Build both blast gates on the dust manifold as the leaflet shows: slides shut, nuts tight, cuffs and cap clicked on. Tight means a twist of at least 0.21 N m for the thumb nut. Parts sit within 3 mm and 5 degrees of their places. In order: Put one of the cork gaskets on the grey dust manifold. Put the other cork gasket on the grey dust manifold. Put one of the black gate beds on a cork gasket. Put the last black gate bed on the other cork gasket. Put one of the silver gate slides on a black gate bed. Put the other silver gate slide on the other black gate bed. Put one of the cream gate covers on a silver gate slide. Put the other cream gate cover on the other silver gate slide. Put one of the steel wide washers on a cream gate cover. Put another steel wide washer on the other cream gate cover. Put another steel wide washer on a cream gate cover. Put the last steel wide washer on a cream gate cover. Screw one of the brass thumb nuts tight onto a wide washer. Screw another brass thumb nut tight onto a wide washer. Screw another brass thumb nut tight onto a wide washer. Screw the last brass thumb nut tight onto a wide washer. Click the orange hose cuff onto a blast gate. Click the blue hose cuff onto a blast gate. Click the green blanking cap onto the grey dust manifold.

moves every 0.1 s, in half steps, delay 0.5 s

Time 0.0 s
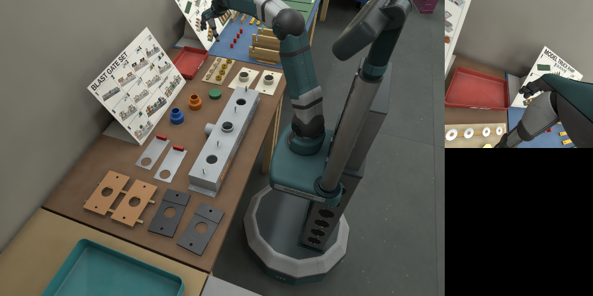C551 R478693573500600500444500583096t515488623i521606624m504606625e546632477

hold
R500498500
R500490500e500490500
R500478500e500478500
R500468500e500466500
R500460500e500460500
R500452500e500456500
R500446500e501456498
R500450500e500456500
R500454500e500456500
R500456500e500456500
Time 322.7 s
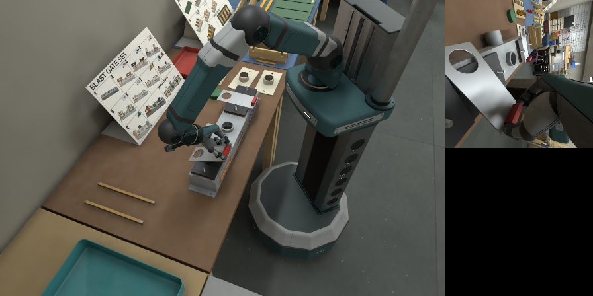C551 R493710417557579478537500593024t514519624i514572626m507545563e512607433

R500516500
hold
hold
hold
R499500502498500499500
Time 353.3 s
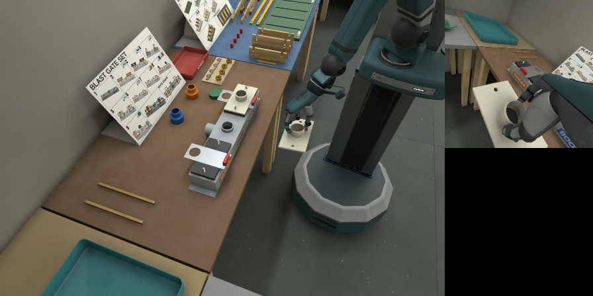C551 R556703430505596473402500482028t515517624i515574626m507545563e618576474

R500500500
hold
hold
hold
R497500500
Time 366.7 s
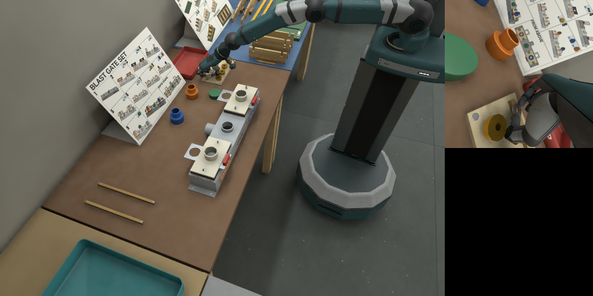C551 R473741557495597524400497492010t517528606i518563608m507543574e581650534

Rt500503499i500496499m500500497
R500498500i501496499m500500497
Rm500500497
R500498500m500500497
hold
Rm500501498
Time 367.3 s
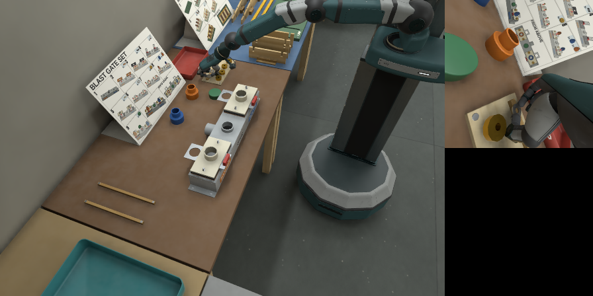C551 R473741557495597524400497492008t518530606i518562608m507543571e581650534

hold
hold
hold
hold
R502502501
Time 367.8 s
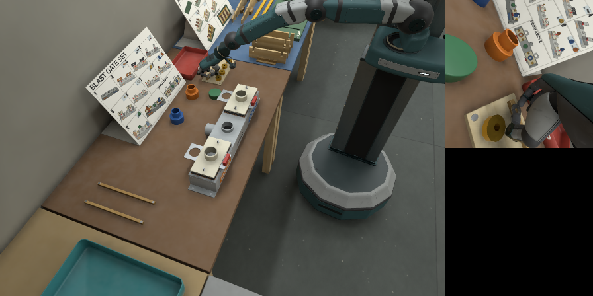C551 R473740557495597524400497492008t518530606i518562608m507544567e581649534

hold
hold
R502480501
R504460498501498498500
R517452483501496498500
R536458463500494497500m500500499
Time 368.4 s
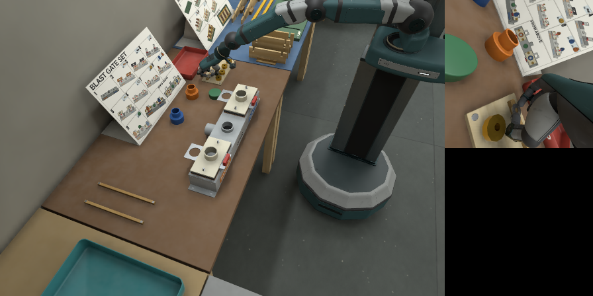C551 R473740557495597524400497492008t518530606i518562608m507544567e581649534

R557460441501490496500t499500500i500497498
R574462421501486493500m500499500
R586462410501484490500i500496498
R589464405501484490500t500502499
R591464404501482490500i501496498m500501499
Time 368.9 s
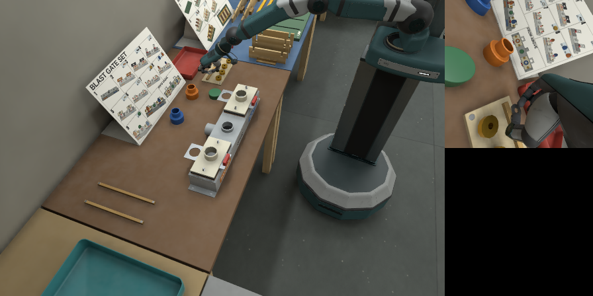C551 R477732553496597524401498489008t518531606i518562608m507544566e582636532

R591464404502482488500m500501498
R584468409501482490500
R574478418502482491500
R553492440501486493500m500500501
R533504460499492494500
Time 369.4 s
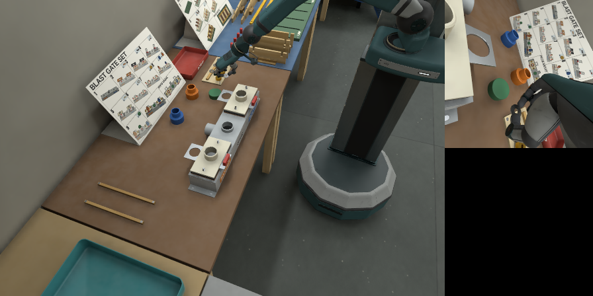C551 R498722531498597525403505475007t518530607i518561608m507544566e591609522

R515506479500496497500
Ri500497498
Rt499500499i500498499
R501500498m500499501
R501502498498502499500m500499502
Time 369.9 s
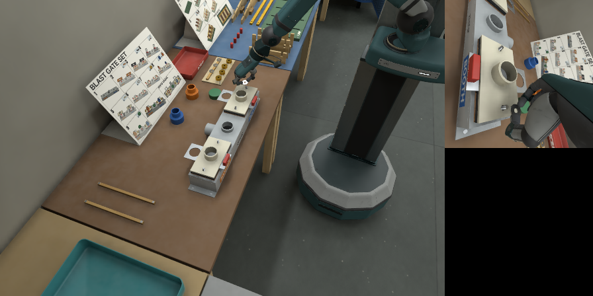C551 R515718513500596527408510463008t518530607i518561608m507545565e598598515

R500502500496506499500
R499500502491514498500
R499500502485522496500
R499502502483530496500
R499502502481534495500
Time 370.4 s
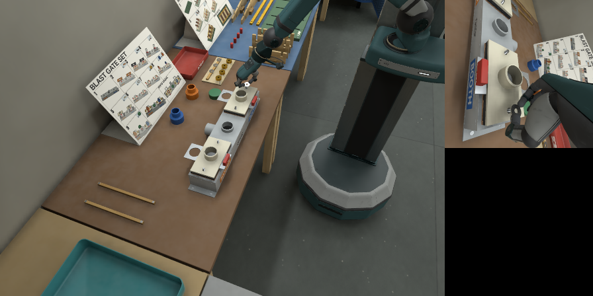C551 R516719512501596526408511463008t518530607i518561607m507544567e599597514

R499502502481532495500
R499502502487526497500
R499502502491516498500
R499500502496508499500
hold
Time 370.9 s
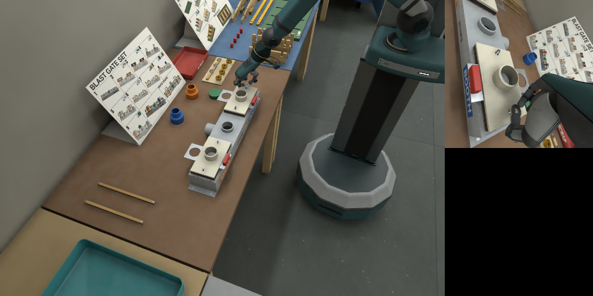C551 R516719512507599515403510479008t518530607i518561607m507544567e598598515

hold
R497500500503496503500
R496502499505492504500
R497504500505494504500
hold
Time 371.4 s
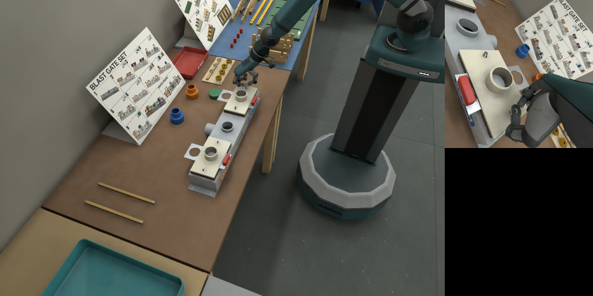C551 R516720512511599504401512494008t518530607i518561607m507544567e597599516

R500500500
R501500498500500500500
hold
hold
R500502500
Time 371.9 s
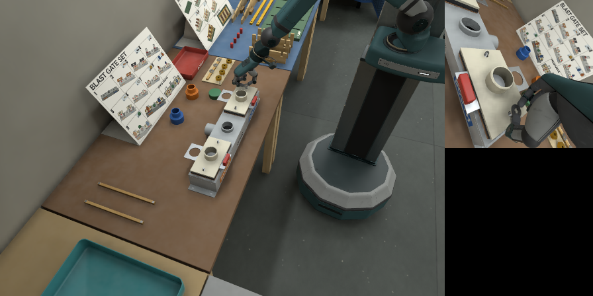C551 R515720512509599507401509491008t518530607i518561607m507544567e597599515

R500504500
R500504500
R503502500
R503502500
R503502500
R500506500
R500506500
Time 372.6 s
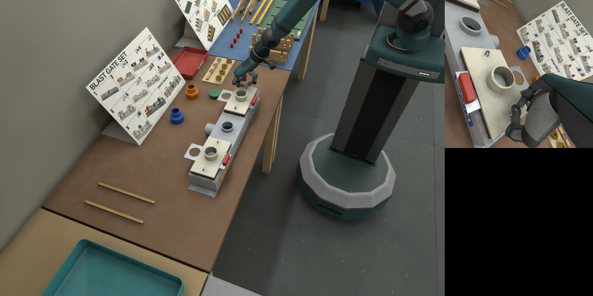C551 R515721512509599507401509491008t518530607i518561607m507544567e597599515

R500506500499502507500
R503504500498502514500
R503504500499502517500
R502504501498502514500
R500504500498502509500
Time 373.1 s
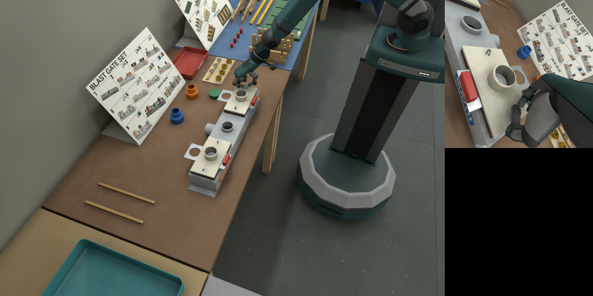C551 R515722512509599506401509491008t518530607i518561607m507544567e597600515

hold
hold
hold
Ri500499500
Ri500499500
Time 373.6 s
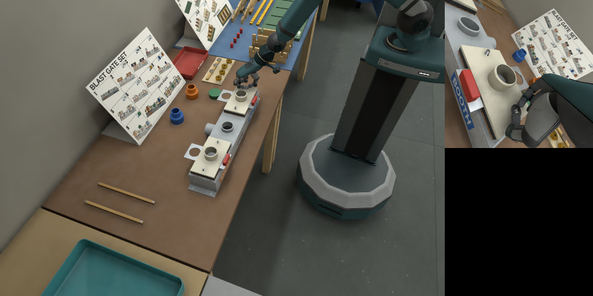C551 R515723512497600505400498493008t517530607i518561607m507544567e597599515

R500498500t500498500i500502500
Rt500495501i500505500
Rt499491502i499509500m500500502
Rt499495500m500500504
Rm500500505
Rt500501499
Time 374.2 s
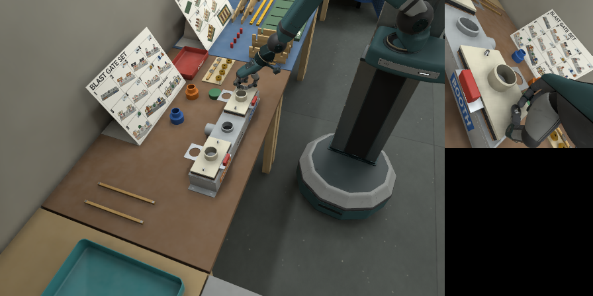C551 R515723512497600505400498493008t517529606i518561608m507544567e597599515

Rm500500503
hold
R502498501
hold
R499494510500502500500
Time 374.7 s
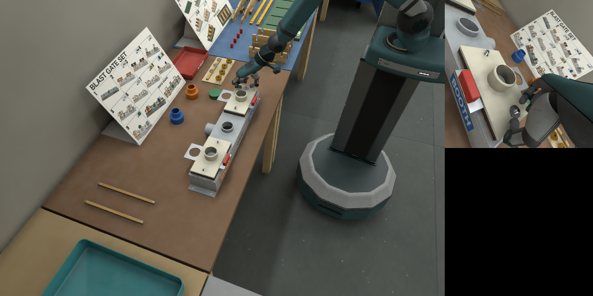C551 R515723512497600505400498493019t517523607i517570608m507543573e597599515

R497488526500506500500
R492484556500512500500
R491488589497518500500
R488494615497524500500i500501500
R486498629497528500500
R486500639497528500500
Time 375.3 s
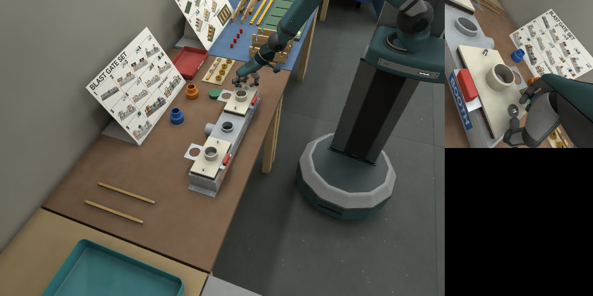C551 R515722513497600505400498494019t517523607i517570608m507543574e597599516

R487500640497528500500
R487500638499528502500t500499500
R489500632499526502500
R492500613499520502500
R494500586499516502500
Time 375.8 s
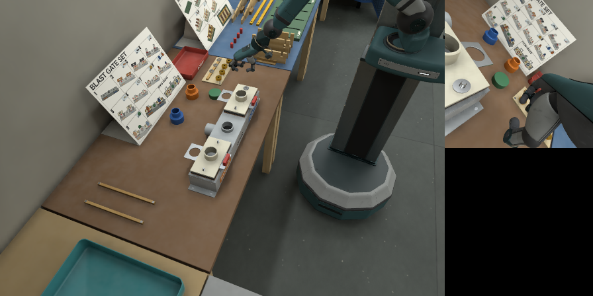C551 R512720543498600503401498516019t517523607i517571608m507543574e598600529

R495498556
R499500526502504501500
hold
R502500501500500500500
hold
